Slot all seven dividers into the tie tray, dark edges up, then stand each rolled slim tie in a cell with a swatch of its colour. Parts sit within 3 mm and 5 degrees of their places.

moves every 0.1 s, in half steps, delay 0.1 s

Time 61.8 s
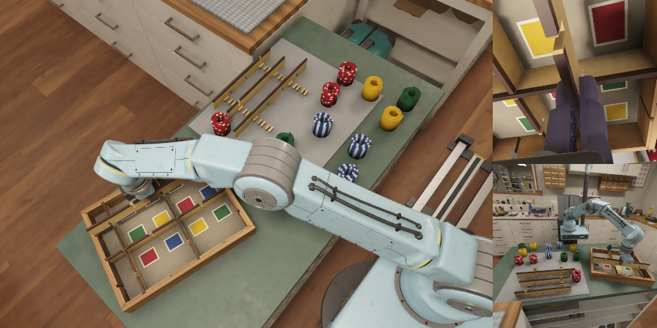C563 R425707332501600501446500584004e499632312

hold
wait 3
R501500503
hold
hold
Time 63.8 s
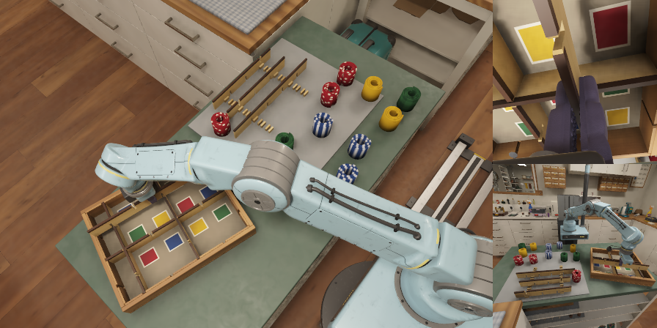C563 R424710332501600501446500584004e499633312

R500508500
R500508500499500502500
hold
hold
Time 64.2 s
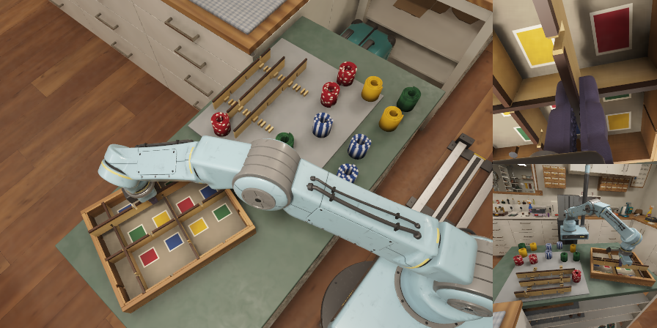C563 R424711332500600500446500584004e499633313

R500500500
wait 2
R500504500
R499510502
R500514500
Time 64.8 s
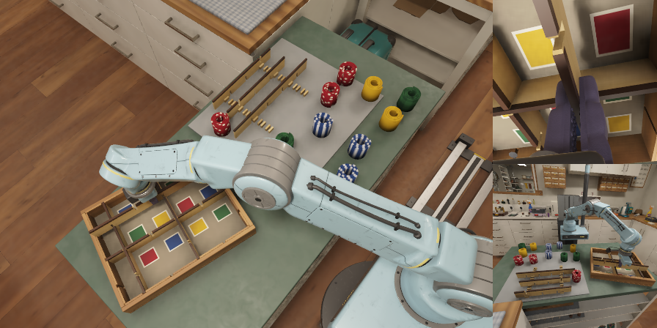C563 R424713332500600500446500584004e499634313

R500514500
R500512500
R500512500
R500512500
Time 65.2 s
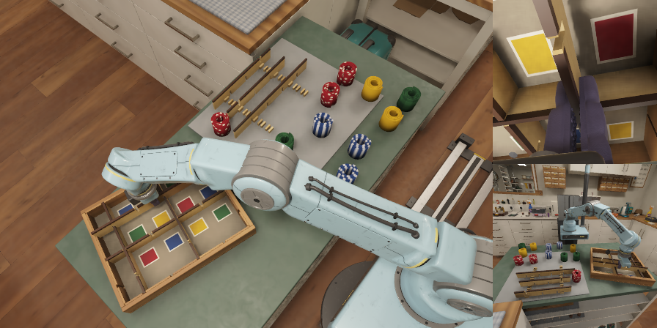C563 R424716332500600500446500584004e499636313

R500514500
R500516500
R501516498
R501512498
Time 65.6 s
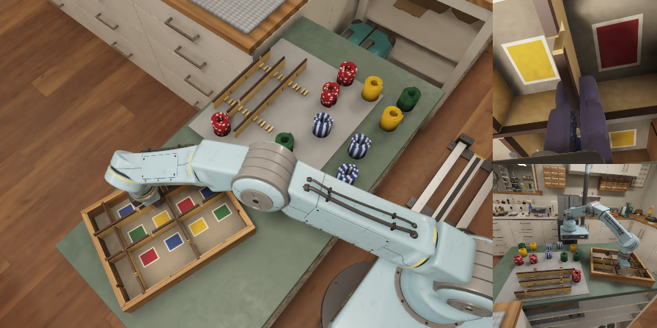C563 R424719332500600500446500584004e498637313

R500508500
R500506500
R500506500
hold
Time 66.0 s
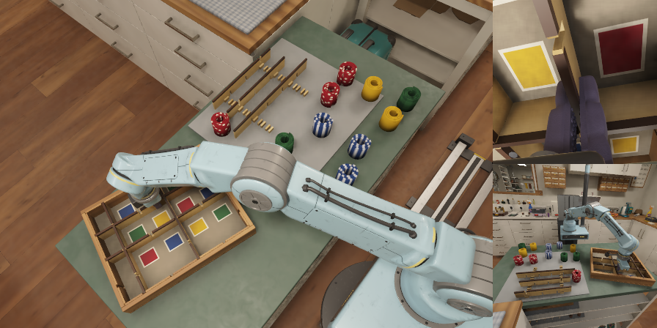C563 R424720332500600500446500584004e498638313

hold
R500504500500500500514
R500504500500500500506
hold
hold
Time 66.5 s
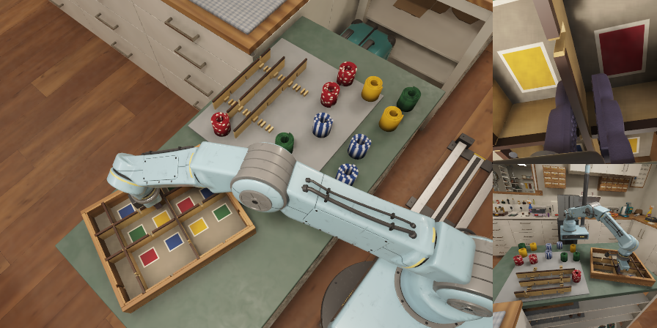C563 R424721332500600500446500584012e498638313

hold
hold
R501482498
R501464498
R503442499
